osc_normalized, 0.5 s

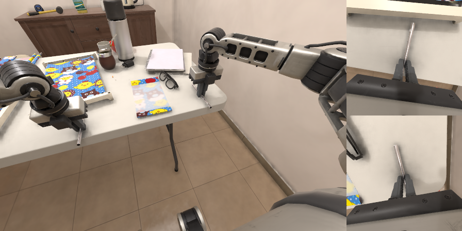R 522 -291 13, 7 0 -100, 0 -100 0, 8. L 488 169 14, 24 0 -97, -1 -100 0, 8. Camera 116 -26 365, 66 -23 -72, -33 -94 0

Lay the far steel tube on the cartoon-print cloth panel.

[0.003, 0.040, 0.209, 0.000, 0.000, 0.000, 0.90, -0.003, 0.007, 0.038, 0.000, 0.000, 0.000, 0.88]
